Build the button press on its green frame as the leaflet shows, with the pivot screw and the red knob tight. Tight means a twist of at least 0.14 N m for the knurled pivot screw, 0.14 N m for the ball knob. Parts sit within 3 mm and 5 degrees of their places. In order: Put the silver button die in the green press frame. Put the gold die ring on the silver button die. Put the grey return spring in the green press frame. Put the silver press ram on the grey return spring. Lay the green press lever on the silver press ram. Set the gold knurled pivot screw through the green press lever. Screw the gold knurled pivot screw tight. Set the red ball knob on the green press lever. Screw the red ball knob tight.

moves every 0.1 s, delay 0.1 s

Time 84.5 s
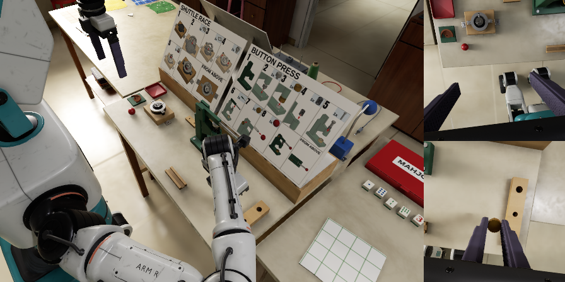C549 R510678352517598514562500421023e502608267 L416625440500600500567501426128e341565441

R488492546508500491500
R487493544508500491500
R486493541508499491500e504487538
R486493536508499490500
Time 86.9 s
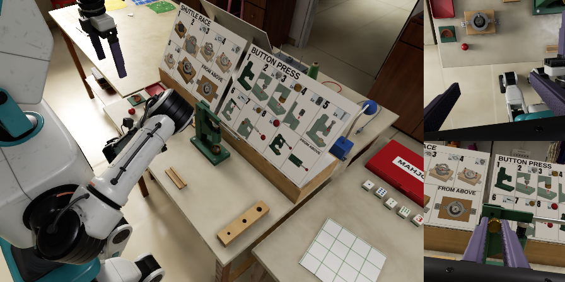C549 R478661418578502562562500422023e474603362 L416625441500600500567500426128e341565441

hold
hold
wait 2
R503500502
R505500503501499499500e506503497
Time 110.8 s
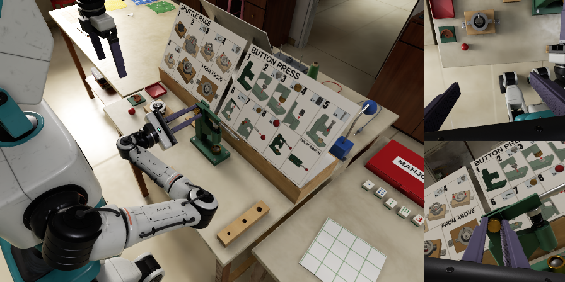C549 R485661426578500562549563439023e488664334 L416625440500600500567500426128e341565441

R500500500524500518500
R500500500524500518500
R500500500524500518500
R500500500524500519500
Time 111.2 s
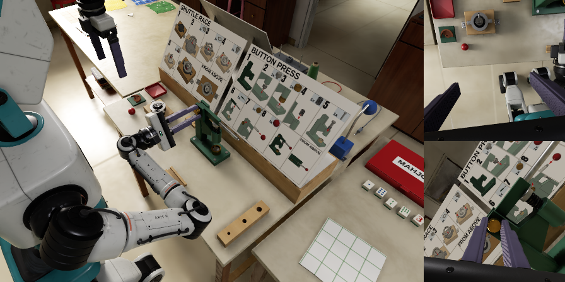C549 R485661426578499562526591468023e483672330 L416625440500600500567500426128e341565441

R500500500524500519500
R501500500521500516500
R501500500511500509500
hold
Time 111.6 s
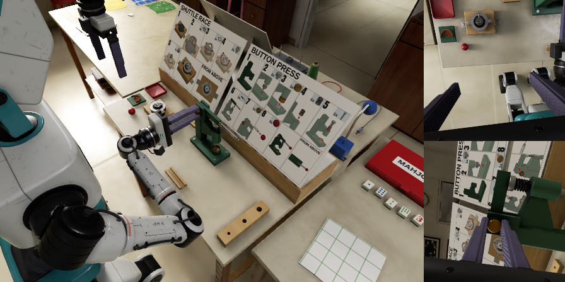C549 R485660426579499562502600500023e478678327 L416625440500600500567500426128e341565441

R500500500500500500500
hold
R500500500500500500514
hold
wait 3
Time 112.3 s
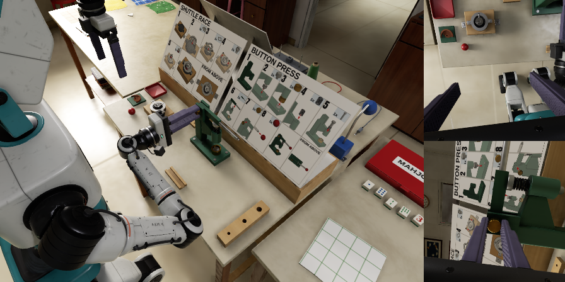C549 R485660426579499562501600500023e477679327 L416625440500600500567500426128e341565441

hold
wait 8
R500500500497500498500
R500500500488500491500
R500500500480500484500
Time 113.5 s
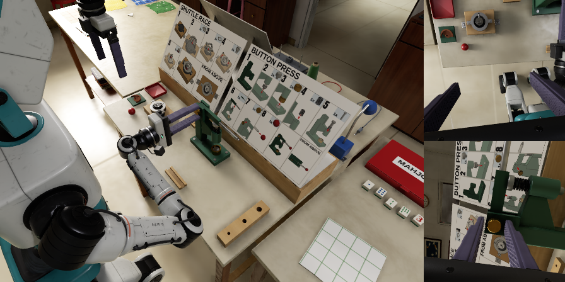C549 R485660426579499562502600499037e478679327 L416625440500600500567500426128e341565441

R500500500476500481500
R500500500476500481500
R500500500476500482500
R500500500476500482500
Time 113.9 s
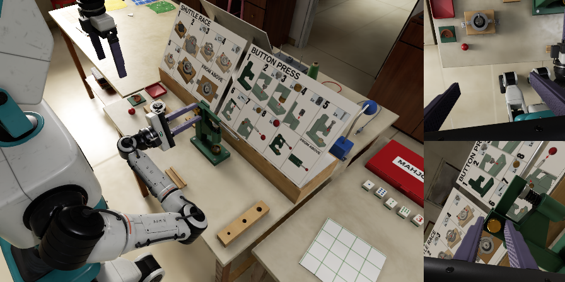C549 R485661426578499562528590466037e481675329 L416625440500600500567500426128e341565441

R501500500476501482500
R501500500476501482500
R500500500479500484500
R500500500488500491500
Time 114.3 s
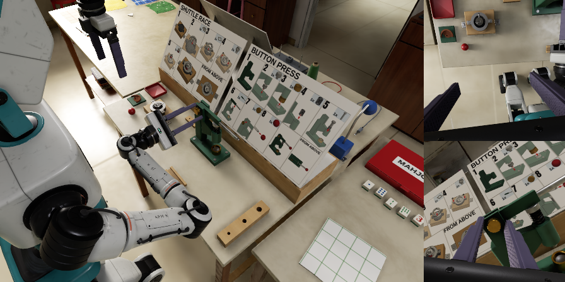C549 R485661426579500562549561438037e484671331 L416625440500600500567500426128e341565441

R500500500
R500500500500500500500
hold
hold
hold
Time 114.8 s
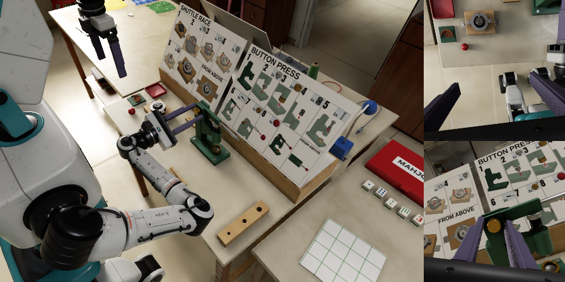C549 R485661425578500562554550432037e485669331 L416625440500600500567500426128e341565441

hold
R500500500500500500496
R499500500
hold
R500500500500500500496
hold
R501500500500500500496
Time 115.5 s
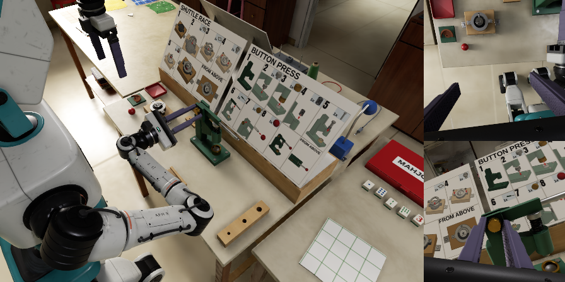C549 R485661425578500562554550432029e485669332 L416625440500600500567500426128e341565441

hold
R500500500500500500496
hold
R500500500500500500496
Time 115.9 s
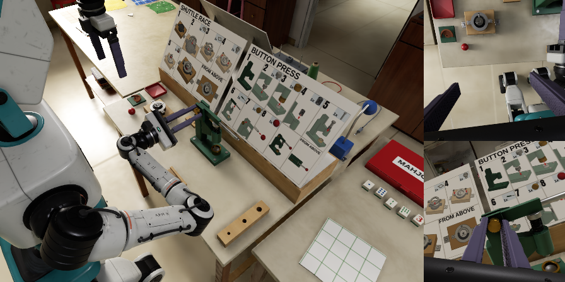C549 R485661426578500562554550432024e485669331 L416625440500600500567500426128e341565441

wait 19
R500500500503500502500
R500500500512500509500
R500500500521500516500
R500500500524500519500
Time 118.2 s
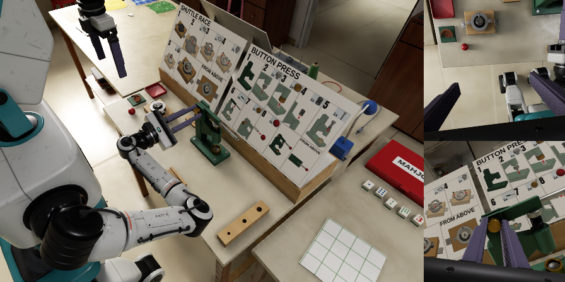C549 R485661426578499562551558436023e484671331 L416625440500600500567500426128e341565441

R500500500524500519500
R500500500524500518500
R500500500524500518500
R500500500524500519500
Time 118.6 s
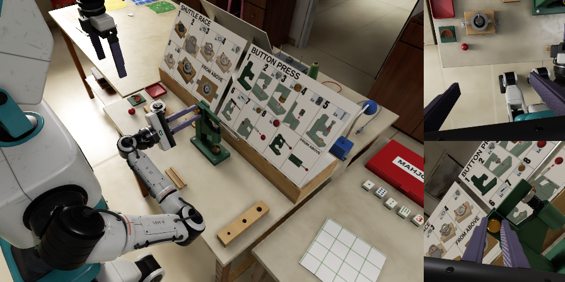C549 R485661426578499562529589464023e478678327 L416625440500600500567500426128e341565441

R500500500524500519500
R500500500521500516500
R500500500511500509500
hold
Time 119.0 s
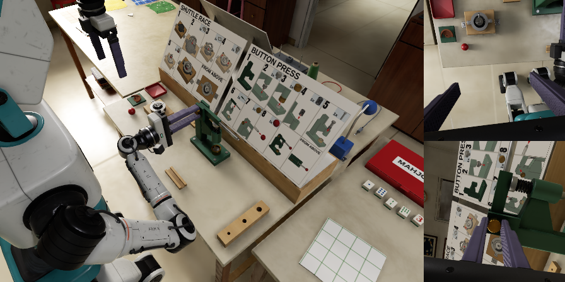C549 R485660426579499562503600498023e472684325 L416625440500600500567500426128e341565441

hold
R500500500500500500514
hold
hold
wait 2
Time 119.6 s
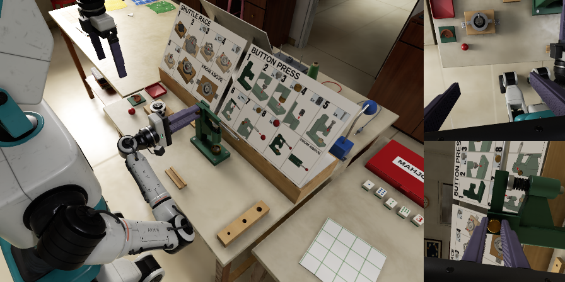C549 R485660426579499562501600500027e471684325 L416625440500600500567500426128e341565441

hold
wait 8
R500500500497500498500
R500500500488500491500
R500500500480500484500
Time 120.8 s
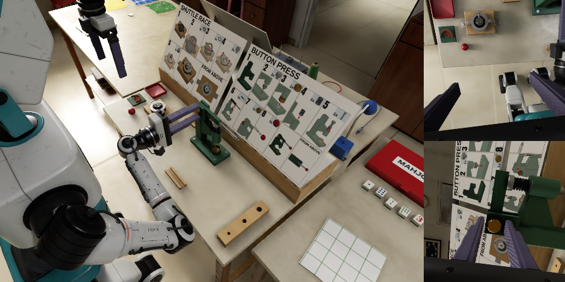C549 R485660426579499562502600498037e472684325 L416625440500600500567500426128e341565441

R500500500476500481500
R500500500475500481500
R500500500476500482500
R501500500477500482500
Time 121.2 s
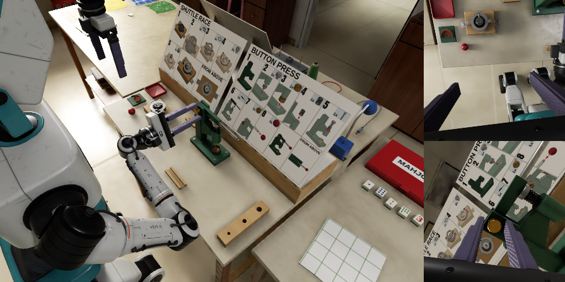C549 R485661426578499562528590466037e475681326 L416625440500600500567500426128e341565441

R500501500476500482500
R500500500476501481500
R500500500479500484500
R500500500488500491500
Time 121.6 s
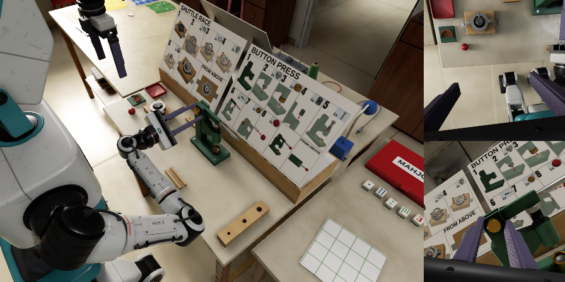C549 R485661426578499562550561438037e479677328 L416625440500600500567500426128e341565441

hold
hold
R500499500
hold
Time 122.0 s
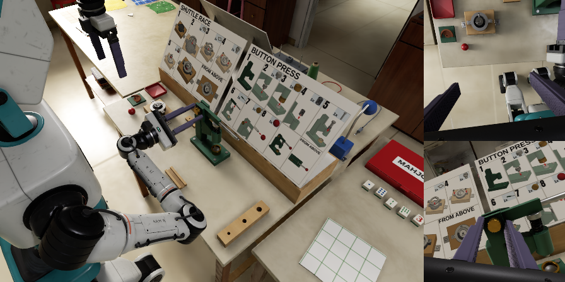C549 R485661426578499562554549432037e480676329 L416625440500600500567500426128e341565441

hold
hold
R500500500500500500496
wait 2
R500500500500500500496
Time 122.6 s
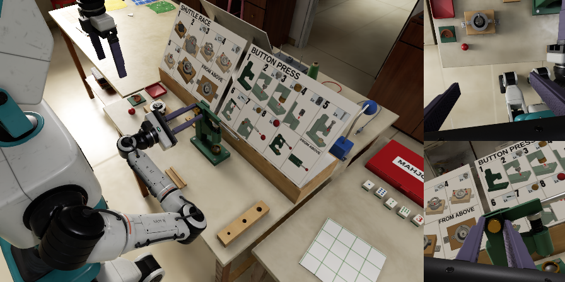C549 R485660425578499562554550432033e480676329 L416625440500600500567500426128e341565441

hold
R500500500500500500496
hold
R500500500500500500496
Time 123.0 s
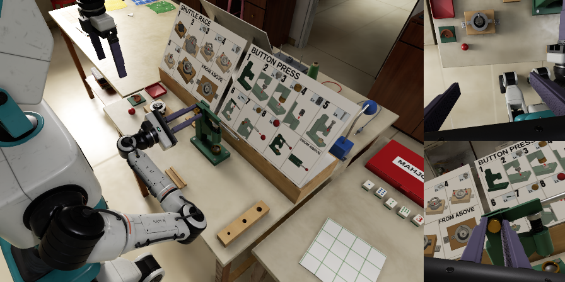C549 R485660425578499562554550432025e480676329 L416625440500600500567500426128e341565441

hold
R500500500500500500496
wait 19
R500500500503500503500
R500500500512500510500
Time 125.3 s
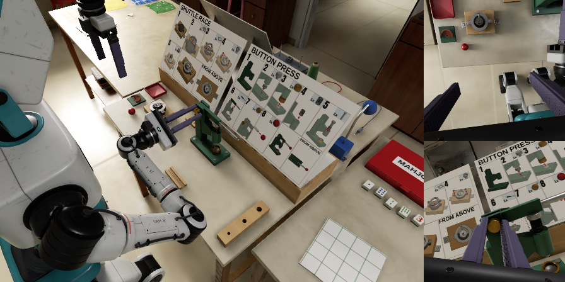C549 R485660425578499562554550432023e480676329 L416625440500600500567500426128e341565441

R500500500521500516500
R500500500524500518500
R500500500524500518500
R500500500524500518500
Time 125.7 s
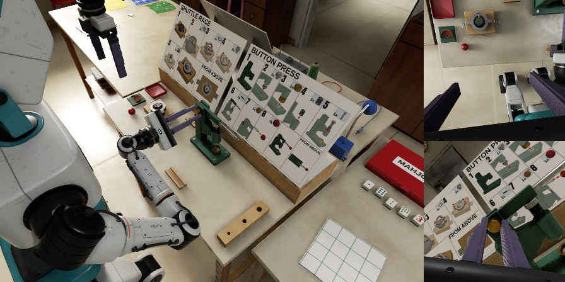C549 R485660426579499562538579452023e476680326 L416625440500600500567500426128e341565441

R500500500524500519500
R500500500524500519500
R500500500524500518500
R500500500520500516500
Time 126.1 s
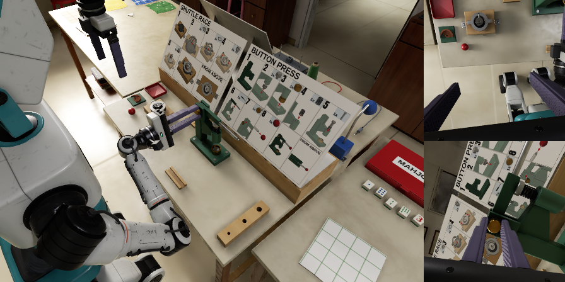C549 R485660426579499562512598486023e469686324 L416625440500600500567500426128e341565441

R500500500511500509500
hold
hold
R500500500500500500514
hold
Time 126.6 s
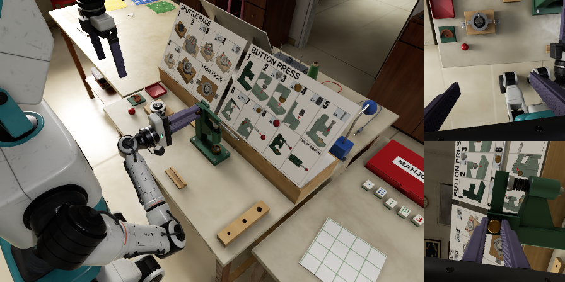C549 R485660426579500561501600500023e465688323 L416625440500600500567500426128e341565441

hold
hold
hold
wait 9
R500500500497500498500
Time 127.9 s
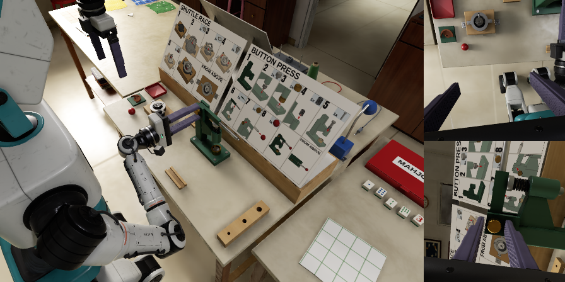C549 R485660426579500561501600500037e465688323 L416625440500600500567500426128e341565441

R500500500488500491500
R500500500480500484500
R500500500476500481500
R500500500476500481500
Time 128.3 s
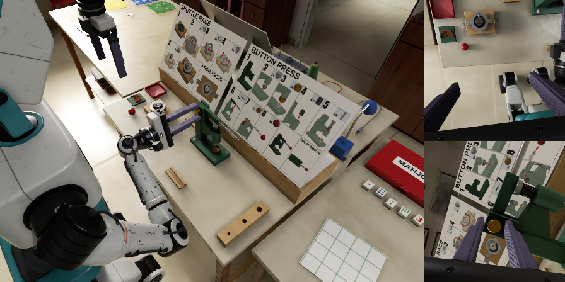C549 R485661426579499562517596479037e467687323 L416625440500600500567500426128e341565441

R500500500476500482500
R500500500476500482500
R500500500476500481500
R500500500476501481500
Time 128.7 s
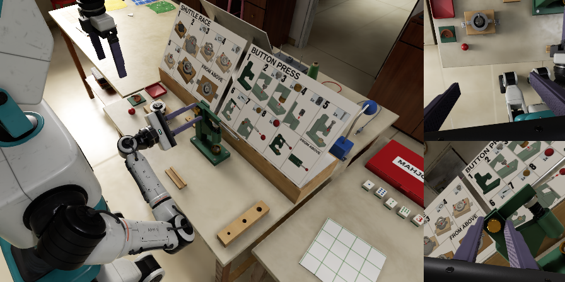C549 R485661425578499562543573447037e471684325 L416625440500600500567500426128e341565441

R500500501479501484500
R500499501488500492500
R500500500
R500500499500500500500
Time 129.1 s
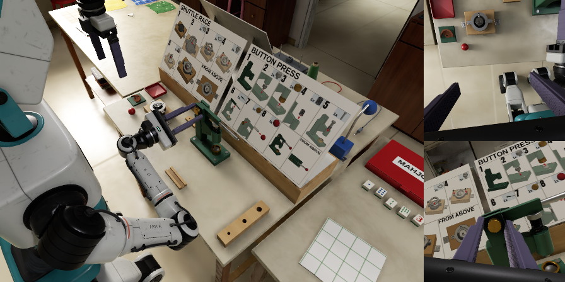C549 R485660426579500562554549432037e474681326 L416625440500600500567500426128e341565441

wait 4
R500500500500500500496
hold
hold
hold
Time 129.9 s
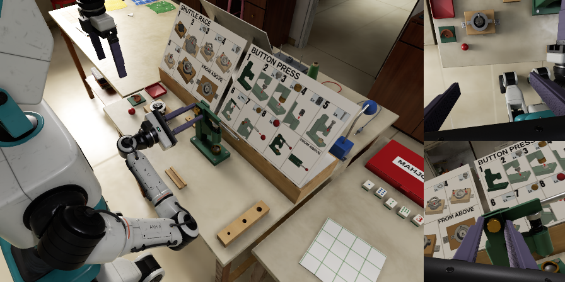C549 R485661425579499562554549432037e474681326 L416625440500600500567500426128e341565441

R500500500500500500496
hold
R500500500500500500496
hold
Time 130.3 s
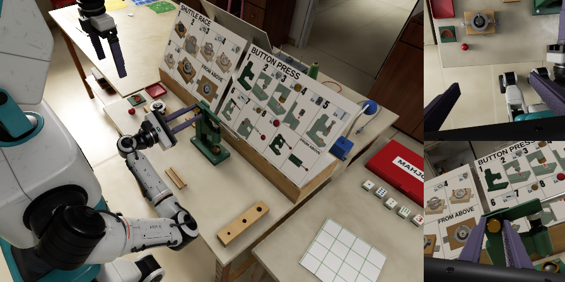C549 R485661425579499562554549432029e474681326 L416625440500600500567500426128e341565441

R500500500500500500496
hold
R500500500500500500496
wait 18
R500500500503500503500
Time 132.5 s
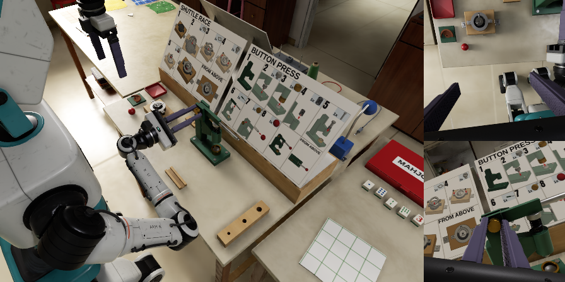C549 R485660425579499562554549432023e474681326 L416625440500600500567500426128e341565441

R500500500513500510500
R500500500521500516500
R500500500523500518500
R500500500524500518500
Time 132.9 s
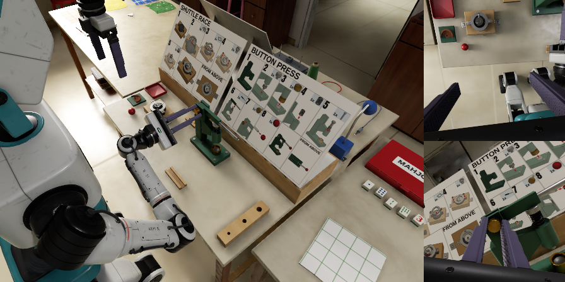C549 R485661426579499562546567442023e471684325 L416625440500600500567500426128e341565441

R500500500524500518500
R500500500524500519500
R500500500524500519500
R500500500524500518500
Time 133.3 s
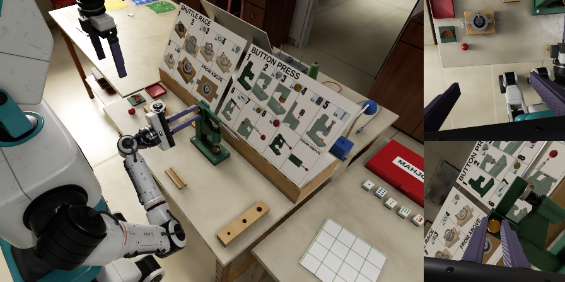C549 R485661426579499561523593472023e464689323 L416625440500600500567500426128e341565441

R500500500521500516500
R500500500512500509500
hold
hold
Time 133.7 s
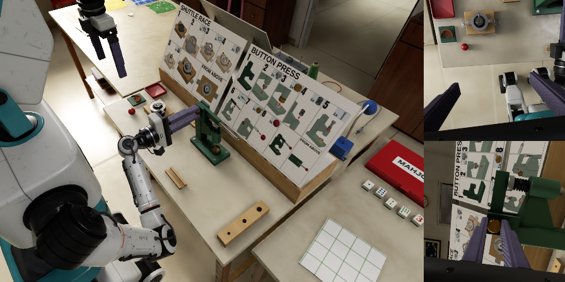C549 R485660426579499561501600500023e459691321 L416625440500600500567500426128e341565441

R500500500500500500514
hold
hold
hold
hold
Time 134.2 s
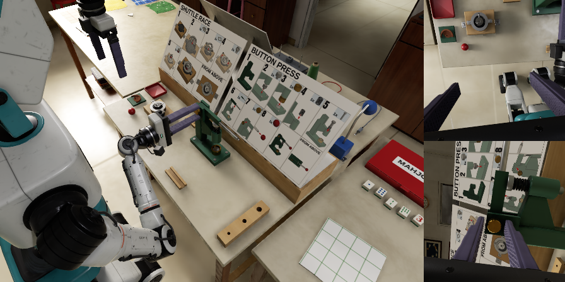C549 R485660426579499561501600500037e459691321 L416625440500600500567500426128e341565441

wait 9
R500500500497500498500
R500500500488500491500
R500500500480500484500
R500500500476500481500
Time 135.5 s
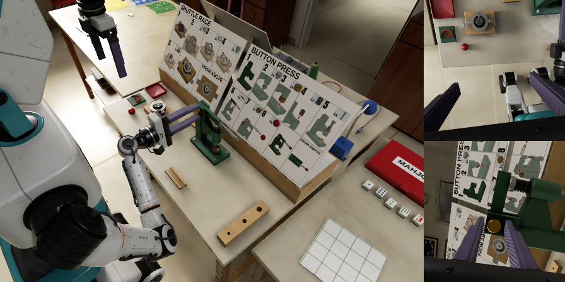C549 R485661426579499561507599492037e460691322 L416625440500600500567500426128e341565441

R500500500475500481500
R500500500476500482500
R499500500476500482500
R500500500476500481500
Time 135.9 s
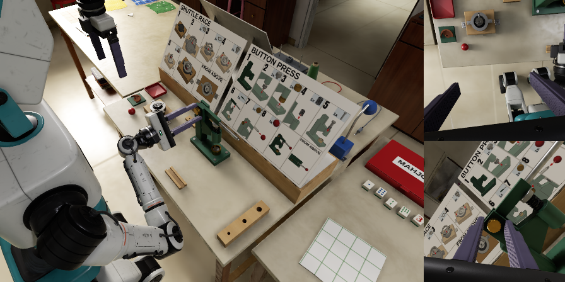C549 R485661426579499562534584458037e464689323 L416625440500600500567500426128e341565441

R500500501476500481500
R501500500479501484500
R500500500489500492500
R500500500497500498500
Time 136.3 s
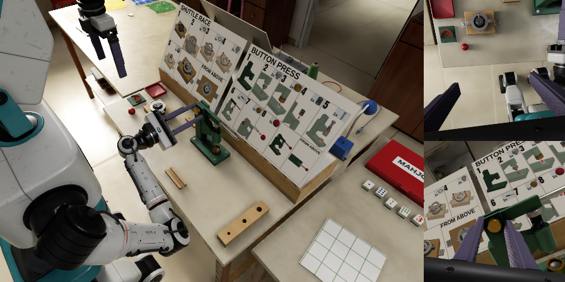C549 R485660426579499562553553433037e468686324 L416625440500600500567500426128e341565441

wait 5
R500500500500500500496
hold
hold
hold
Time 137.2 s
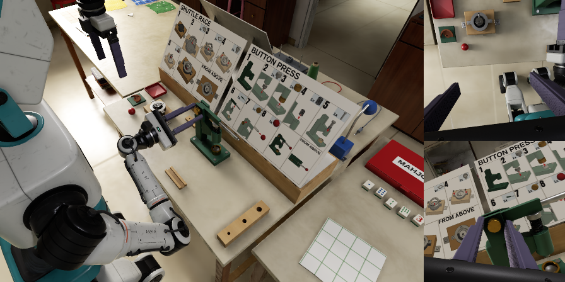C549 R485660426579499562554550432037e468686324 L416625440500600500567500426128e341565441

hold
R500500500500500500496
hold
R500500500500500500496
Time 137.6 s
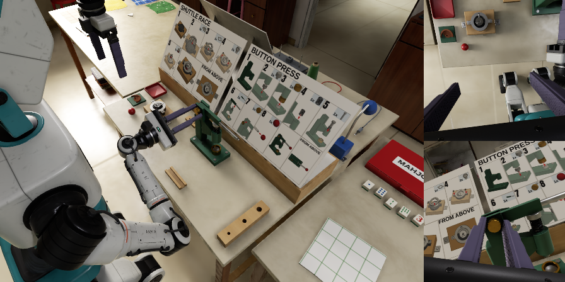C549 R485660426579499562554550432029e468686324 L416625440500600500567500426128e341565441

hold
R500500500500500500496
hold
R500500500500500500496
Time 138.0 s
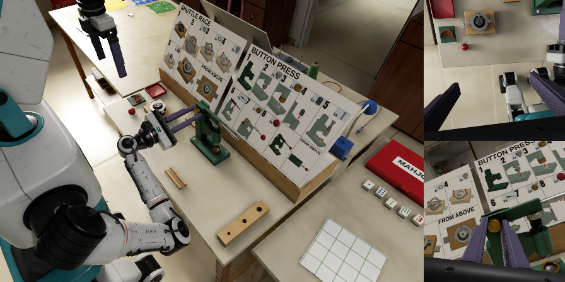C549 R485660426579499562554550432024e468686324 L416625440500600500567500426128e341565441

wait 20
R500500500503500502500
R500500500512500509500
R500500500521500516500
R500500500524500519500
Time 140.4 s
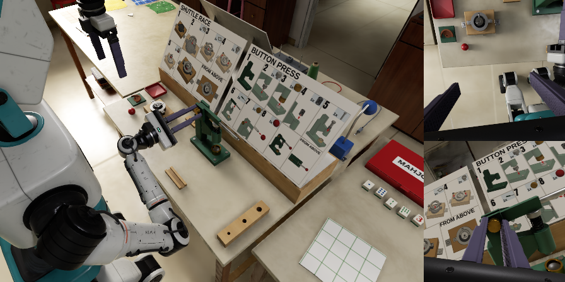C549 R485660426579499562551558436023e467687324 L416625440500600500567500426128e341565441

R500500500524500519500
R500500500524500518500
R500500500524500518500
R500500500524499519500
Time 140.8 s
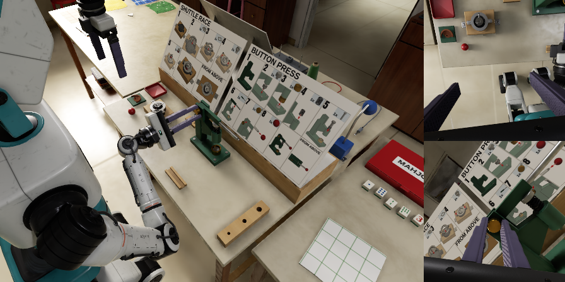C549 R485661426579499561529589464023e460691322 L416625440500600500567500426128e341565441

R500501500524499519500
R500501500520500516500
R500501500511501509500
hold
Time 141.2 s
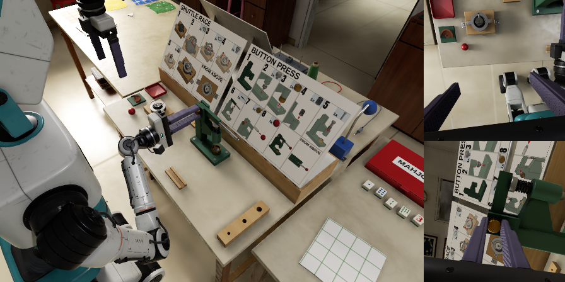C549 R485660426579499561503600497023e453694320 L416625440500600500567500426128e341565441

hold
R500500500500500500515
R500500500500500500514
hold
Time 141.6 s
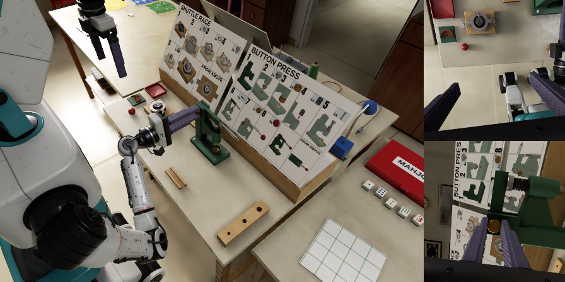C549 R485660426579499561501600501027e452694320 L416625440500600500567500426128e341565441

hold
hold
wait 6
R500500500497500498500
R500500500488500491500
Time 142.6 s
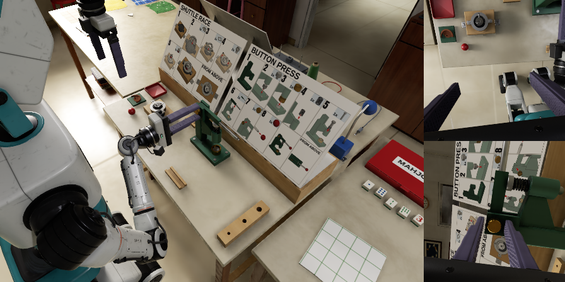C549 R485660426579499561501600500037e452694320 L416625440500600500567500426128e341565441

R500500500480500484500
R500500500476500481500
R500500500476500481500
R500500500476500482500
